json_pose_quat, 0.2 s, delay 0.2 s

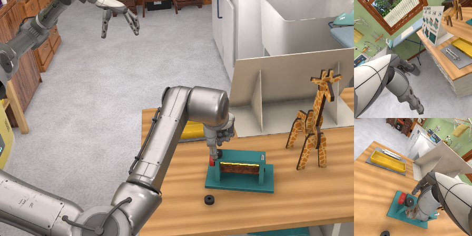R 703 -125 121, 0 0 -100, 50 87 0, 27, tips 14 21 134, 17 81 135, 6 47 80, -11 44 71. L 490 463 266, 0 0 -100, -100 0 0, 104, tips 9 10 133, 25 -112 135, 6 -113 135, -11 -113 131. Camera 510 -903 758, 10 83 -55, 98 -17 -8
{"right": {"position": [0.703, -0.125, 0.121], "rotation": [0.002, -0.259, -0.966, 0.001], "gripper": 0.027, "thumb": [0.014, 0.021, 0.134], "index": [0.017, 0.081, 0.135], "middle": [0.006, 0.047, 0.080], "ring": [-0.011, 0.044, 0.071]}, "left": {"position": [0.490, 0.463, 0.266], "rotation": [0.001, 0.707, -0.707, 0.000], "gripper": 0.104, "thumb": [0.009, 0.010, 0.133], "index": [0.025, -0.112, 0.135], "middle": [0.006, -0.113, 0.135], "ring": [-0.011, -0.113, 0.131]}}

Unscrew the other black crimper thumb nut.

{"right": {"position": [0.703, -0.125, 0.118], "rotation": [0.001, -0.259, -0.966, 0.001], "gripper": 0.028, "thumb": [0.014, 0.020, 0.134], "index": [0.017, 0.082, 0.135]}, "left": {"position": [0.490, 0.464, 0.266], "rotation": [0.002, 0.707, -0.707, 0.000]}}
